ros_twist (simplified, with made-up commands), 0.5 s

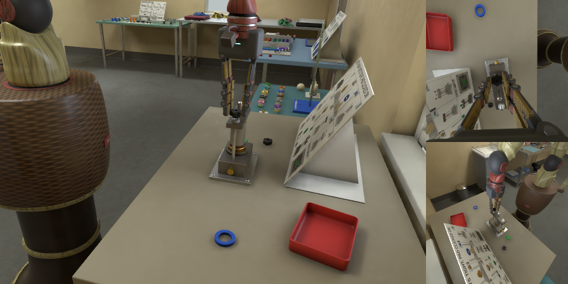R 579 -185 997, 0 0 -100, -93 38 0, 27. Base. Camera 495 -913 1263, 4 89 -44, 100 -3 3

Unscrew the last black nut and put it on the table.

twist: {linear: {x: 0.001, y: 0.000, z: 0.007}, angular: {x: 0.00, y: 0.00, z: 0.93}}
gripper: {position: 0.017}
cmd_vel: {linear: {x: 0.000, y: 0.000}, angular: {z: 0.000}}
